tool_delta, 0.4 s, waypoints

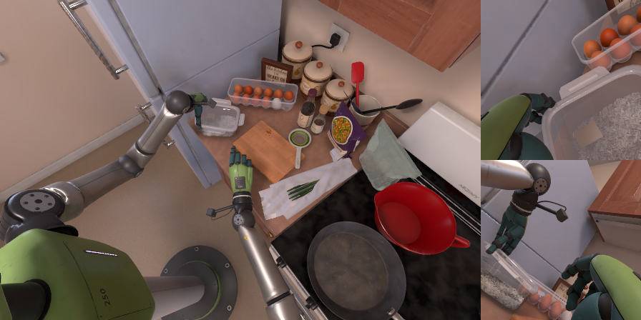R -71 736 368, -5 56 82, -3 -83 56, 63, tips 16 -3 123, 18 99 124, 5 51 106, -11 41 93, -20 36 74. L -215 743 593, 0 100 0, -9 0 -100, 96, tips 15 16 120, 21 -115 119, 4 -111 122, -12 -107 121, -28 -105 102. Camera 830, -7 89 45, 100 8 0

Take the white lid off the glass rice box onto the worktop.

R500500500500500500533t499490500i503507500m499555519r499563529l492564530 L500500500500500500499t499494501i499513505m500504501r500500500l500500500
